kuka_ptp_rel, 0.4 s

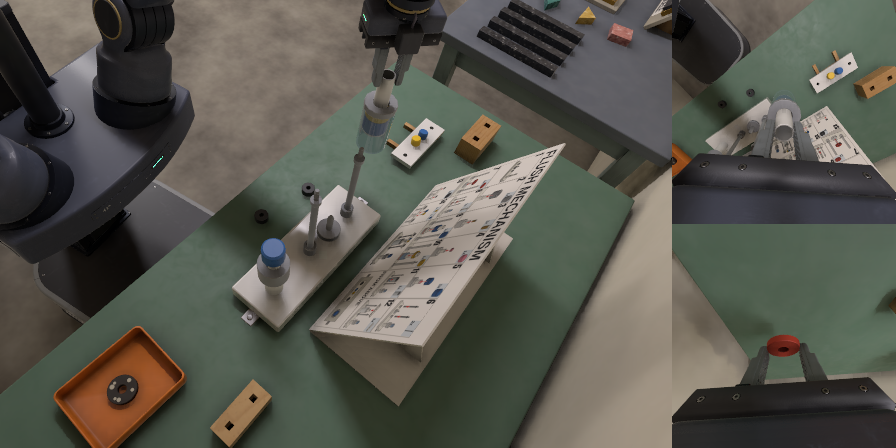R joints 17 35 -14 83 6 23 -27, 600 -463 73, 53 -8 -85, 16 99 0, 41. L joints -5 32 2 55 -21 95 -43, 551 259 280, 0 0 -100, 74 67 0, 25. Torso joints 405. Base. Camera 714 -297 758, -17 49 -86, 86 50 11

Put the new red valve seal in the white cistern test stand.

R: PTP_REL {A1 -19.10, A2 -3.91, A3 -11.23, A4 12.85, A5 -6.48, A6 -2.00, A7 15.35}
R: GRIP(35.2)
L: GRIP(16.1)
